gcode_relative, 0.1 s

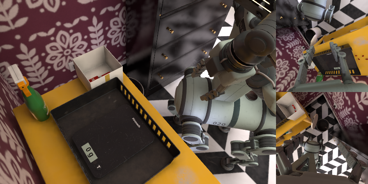R 478 -105 1125, 22 5 -97, 1 -100 -5, 116. L 291 307 1020, 15 -28 -95, -45 84 -32, 55. Camera 426 675 1466, 5 -57 -82, -99 -16 4

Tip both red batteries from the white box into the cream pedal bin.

T1 G91 G1 X-0.1 Y-4.8 Z10.6 A0.2 B-1.7 C0.1 S116.0
T2 G91 G1 X4.3 Y0.1 Z-5.6 A-3.9 B0.0 C4.5 S55.3
